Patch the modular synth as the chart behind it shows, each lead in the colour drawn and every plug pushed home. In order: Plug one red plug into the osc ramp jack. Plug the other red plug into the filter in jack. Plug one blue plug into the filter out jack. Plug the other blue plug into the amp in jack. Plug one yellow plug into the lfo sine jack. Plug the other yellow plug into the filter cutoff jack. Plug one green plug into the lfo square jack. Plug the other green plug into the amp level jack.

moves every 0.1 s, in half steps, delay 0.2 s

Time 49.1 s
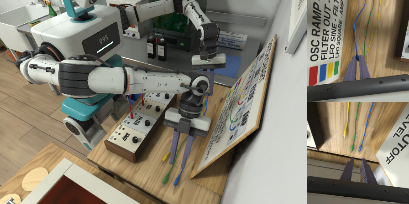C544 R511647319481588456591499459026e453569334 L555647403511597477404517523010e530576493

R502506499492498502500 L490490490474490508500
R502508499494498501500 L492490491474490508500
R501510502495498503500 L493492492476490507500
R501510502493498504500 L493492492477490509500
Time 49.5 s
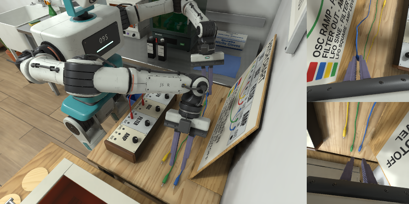C544 R511649319480584450592499461026e455570336 L552645400507590458402514512010e529579502

R500510500493498504500 L491492492475490510500
R500508500493498504500 L491494492474490508500
R499508498493498504500 L493494492474490508500
R499508498494498501500 L493494492474492508500
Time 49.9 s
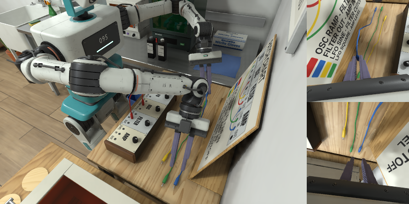C544 R512651319479582447593499462026e457572338 L551643399506583444401510503010e527583510

R500508500494498501500e506500510 L494494494477492509500
R500506500495498503500 L494494494481492507500
R500504500497498502500 L497496495484494505500
R500504500498498501500 L497498495489496504500
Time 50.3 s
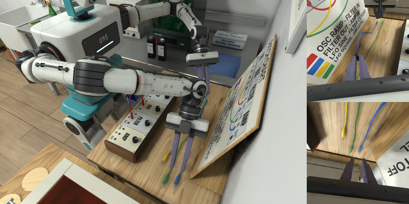C544 R512653319478578442593499464026e459573340 L549642397506570429400503494010e525588517

R500504500498500501500 L498498497494498501500
hold
hold
hold
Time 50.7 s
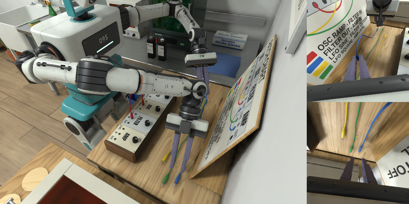C544 R512654319477577440594500465026e460574341 L549641396507564423400500490010e524590520

hold
R500498500
R498498501
hold
R498500501
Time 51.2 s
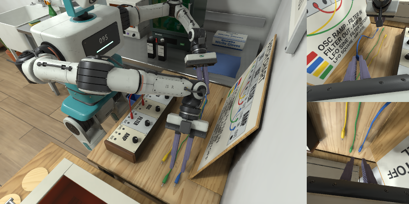C544 R512654319477577440593500464026e460574341 L549641396507564423400500490010e524590520

hold
hold
R502506499
R502514496
R505522493
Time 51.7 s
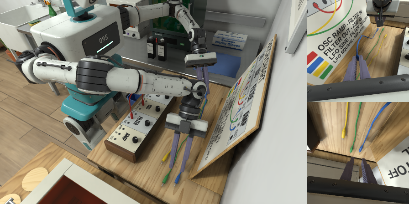C544 R511654319477577440593500464026e460574341 L549641396507564423400500490010e524590520

R506526490e501530495
R503528489 Le500494500
R503528489
R501528495
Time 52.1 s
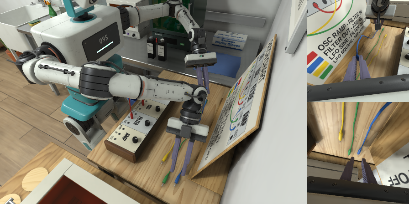C544 R512659317477577440593500464026e460578341 L549641396507564423400500490010e524590520

R500532500
R502528499
R500524500
R501518502
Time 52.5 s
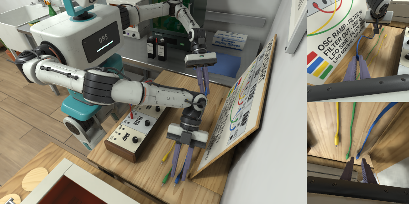C544 R512665316477577440593500464026e461582341 L549641396507564423400500490010e524589520

R503514501
hold
hold
hold
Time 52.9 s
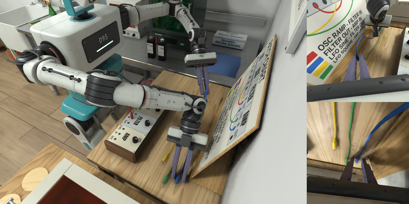C544 R513669317477576440593500464026e462585342 L548641396507564423400500490010e524589520

R500504500500500500474
hold
hold
hold
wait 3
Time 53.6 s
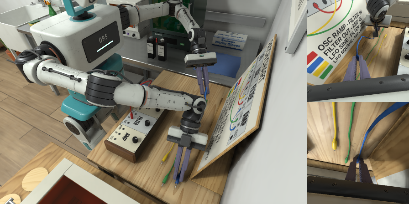C544 R513669317477576440593500464010e462585342 L549641396507564423400500490010e524589520

hold
hold
hold
R499492503 L498496497500498500500
R500476507502500499500 L492490491
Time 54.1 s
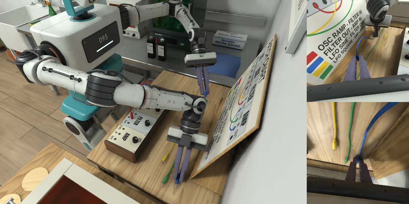C544 R513669317477576440593500464010e462585342 L549641396507564423400500490010e524589520

R501458509502502496500 L485482486500496500500
R500450507506504494500 L481476483500494500500
R497450506512508489500 L480476481
R493452508516510484500 L479476480500496500500
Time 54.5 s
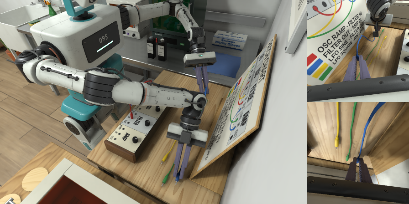C544 R513665318478577440593499464010e461582341 L548640394508564423401500489010e524588519

R492454509516512484500 L478476478500496500500
R492456509516512484500 L478474478500496500500
R492456509515512482500 L479474480500494500500
R492454509517510481500e457466469 L476476482500494500500
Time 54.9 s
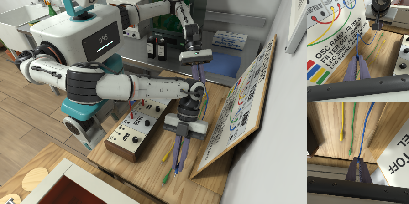C544 R512654319482584449591494459010e454573333 L543634390511564424401500485010e525585516

R493456508518510483500 L478476482500496500500e504482484
R493458508518512483500 L480476481500496500500
R494460510516512484500 L481476479500496500500
R493460511516510484500 L479478480500494500500
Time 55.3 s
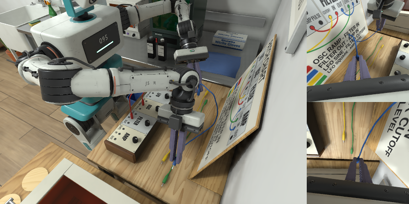C544 R510643322492592462585487449010e445566326 L538628386515564424402500481010e527582512

R493458511515510482500 L477476481
R493458511517510481500 L476474479500496500500
R493460511518512483500 L477476481500496500500
R493460508516512484500 L478478482500494500500
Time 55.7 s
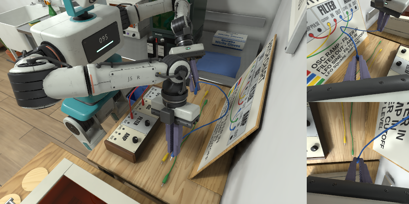C544 R509636324500596473579483441010e436563320 L534624382517564425403500478010e528579507

R493460508515510482500 L479478484
R492460509517510481500e453492483 L478478482500496500500
R492460509518510483500 L480476481500494500500e498476473
R493460508516510484500 L479474480
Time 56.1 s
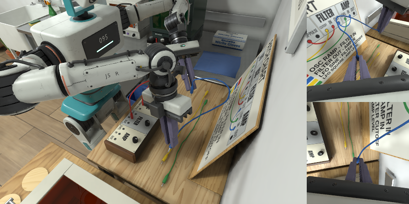C544 R507625326513598485571480432010e426562315 L529618377520564426403500474010e529576501

R491462508515510482500 L480476481500496500500
R489462509517512481500 L481476483500494500500
R488464507518512483500 L483476482500494500500
R488466507516510484500 L482476480500496500500
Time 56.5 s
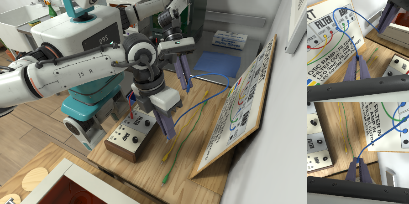C544 R505618328524597495563480425010e416562312 L525613373522564426404500471010e529571495

R491468508515510482500 L479476480500496500500
R491468505515510482500 L477476481500496500500
R489466504518510483500e453510490 L476476482500496500500
R489466504518510483500 L478476482500494500500
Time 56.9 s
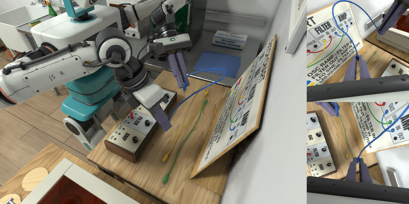C544 R503610329537593504554482418010e405564308 L521608369525564428406500467010e528567489

R487470505517510481500 L477476481500494500500
R484474505515510482500 L477476481498496501500
R484472505515510482500 L480476481499496498500
R484472505518510483500 L481476483499496498500
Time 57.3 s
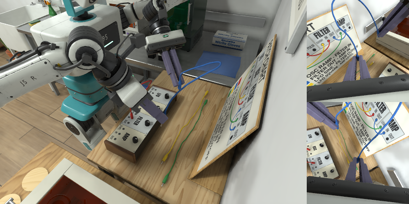C544 R500602331551585513544487411010e395567306 L515602365528564429407500463010e526562481

R483474503518510483500 L480478481500494500500
R483478503515510482500 L478478482
R485480502515510482500 L481480483500496500500
R487482501514508485500 L485482486500496500500
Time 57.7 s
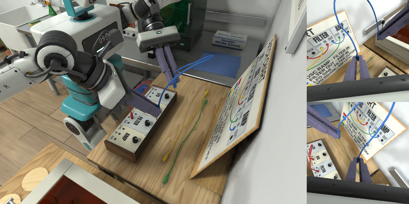C544 R496596331563575518535493407010e385572306 L511597361531564430408500460010e524558475

R488488500510506490500 L490484487500496500500
R489492502508504493500 L492488491e490486490
R494496501 L495494496
hold
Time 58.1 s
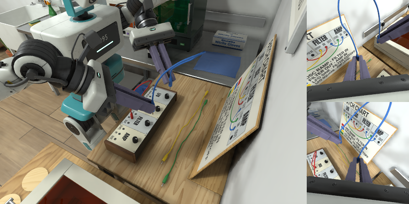C544 R493593331572566520529498404010e376577306 L507593358533564431410500457010e521555470

hold
R502500499500502500500
hold
hold
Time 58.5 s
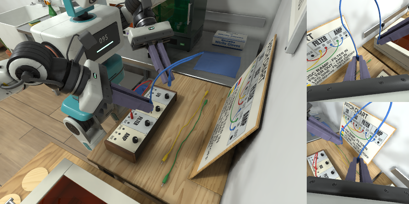C544 R492592332574564521528500404010e375578307 L507592357533564431410500457010e520554469

hold
B497500500
B489500500
B476500500
R495498503 B462500500
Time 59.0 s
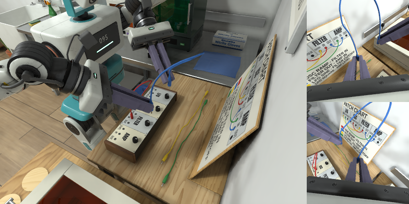C544 R492592332574564521527500404010e374578307 L507592357533564431410500457010e520554469

R495498503499500498500 B451500500
B444500500
R498498501 B440500501
B440500501
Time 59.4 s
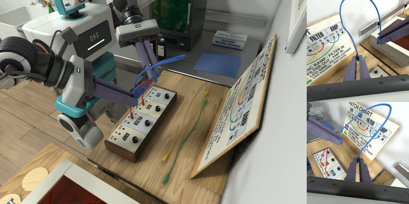C544 R479592339574564521527500404010e361579314 L494592364533564431410500457010e507554477

B444500500
B452500500
B462500500
B475500500
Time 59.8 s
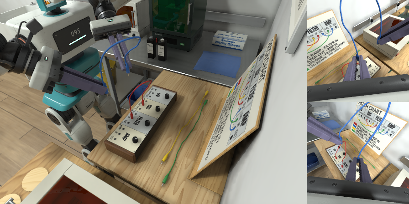C544 R456592352574564520527499404010e339579327 L471592377533564431410500457010e485554490

B489500500
hold
hold
hold
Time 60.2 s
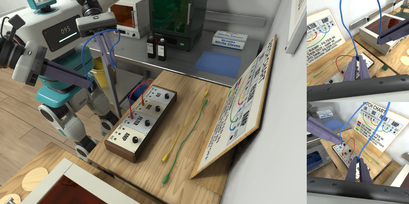C544 R446591358574564520527499404010e328579333 L460592383534564431410500457010e474554495

hold
hold
hold
hold
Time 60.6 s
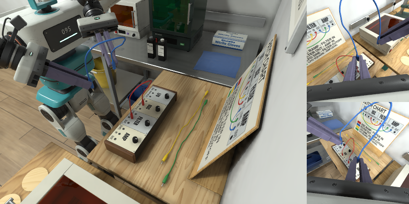C544 R447592357574564521527500404010e329579332 L461592383533564431410500457010e475554495

hold
hold
hold
R500512500 L499514494500496500500
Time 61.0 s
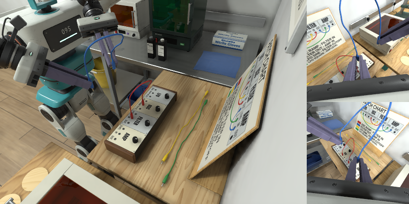C544 R446592357574564521527500404010e329579332 L461592383533564431410500457010e474554495

R500526500500498500500 L497528490500494500500
R502542499 L493544488500490500500
R502550499500496500500 L492552486500488500500
R503552501 L494556485500486500500
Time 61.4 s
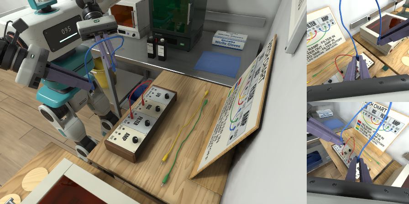C544 R447594358574564521528500404010e328580332 L460595382535564432411500455010e474554493

R503552501500498500500 L495554487500486500500
R503552501500496500500 L495554487500488500500e489510460
R503554501 L496554489500488500500
R505554504500498500500 L497552490500486500500
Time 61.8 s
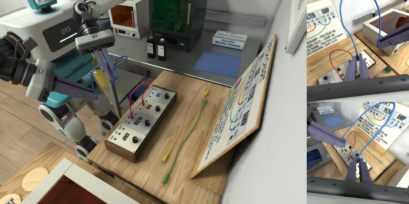C544 R447606358573564523530500404010e326583333 L459607379542564435416500446010e473557484

R506554506500498500500 L498552492500486500500
R506552503500496500500 L499552494500486500500
R506552499500496500500 L499554494502488499500
R509552499 L500550496502488499500e486520467
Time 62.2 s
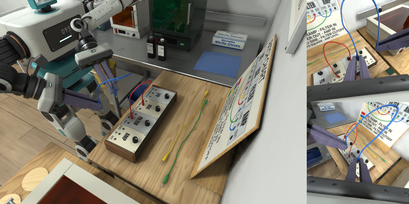C544 R448617358573564524532500405010e325585333 L458618376548564440422500438010e470561476

R512550500500498500500 L501548497500488500500
R511550503 L502548499500488500500
R512550500500498500500 L507550500500490500500
R517548497 L512550497500492500500e496524484
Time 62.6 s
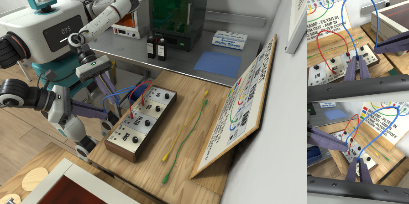C544 R450629358572564526534500406010e327587332 L458630375554564445428501430010e468566469

R521548497e527498494 L518548492
R522544499 L522544490500498500500
R520536498 L522540490500496500500
R513530499 L518532492
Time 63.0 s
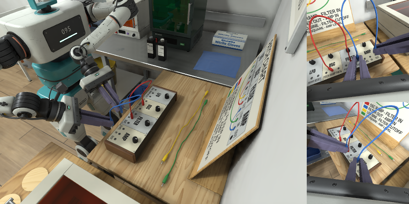C544 R454640358572564527535500406010e331587331 L461641374557564449433501426010e467572464

R509522499 L515520494
R504512500 L508510498
hold
R500500500
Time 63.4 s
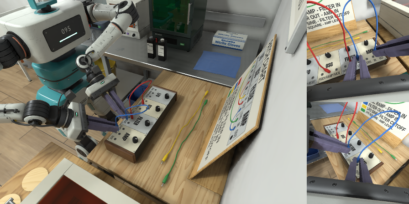C544 R457647358572564527535500406010e336588330 L465648373558564450434501425010e467577463

hold
hold
hold
L502498499
